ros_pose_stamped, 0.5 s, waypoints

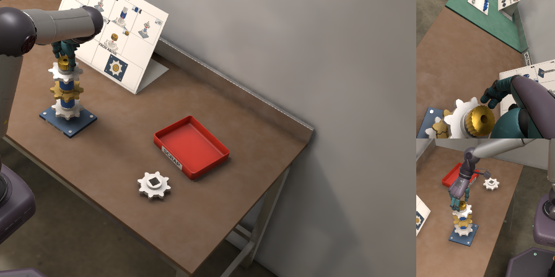R 506 139 243, -1 0 -100, 34 94 -1, 55, tips 15 12 124, 24 82 126, 6 81 125, -10 40 66, -22 39 59. Camera -409 -765 1320, 63 28 -73, 54 -83 15
pose: {position: {x: 0.5061, y: 0.1385, z: 0.2435}, orientation: {x: -0.175, y: -0.985, z: 0.003, w: 0.004}}
gripper: {position: 0.0549}
thumb: {thumb_x: 0.0151, thumb_y: 0.0118, thumb_z: 0.1244}
index: {index_x: 0.0235, index_y: 0.0819, index_z: 0.1255}
middle: {middle_x: 0.0059, middle_y: 0.0815, middle_z: 0.1253}
ring: {ring_x: -0.0098, ring_y: 0.0402, ring_z: 0.0656}
little: {little_x: -0.0216, little_y: 0.0390, little_z: 0.0592}

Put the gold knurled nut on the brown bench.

pose: {position: {x: 0.5056, y: 0.1382, z: 0.2430}, orientation: {x: -0.546, y: -0.838, z: 0.003, w: 0.001}}
gripper: {position: 0.0552}
thumb: {thumb_x: 0.0151, thumb_y: 0.0119, thumb_z: 0.1244}
index: {index_x: 0.0235, index_y: 0.0818, index_z: 0.1256}
middle: {middle_x: 0.0059, middle_y: 0.0813, middle_z: 0.1252}
ring: {ring_x: -0.0099, ring_y: 0.0401, ring_z: 0.0655}
little: {little_x: -0.0212, little_y: 0.0391, little_z: 0.0587}
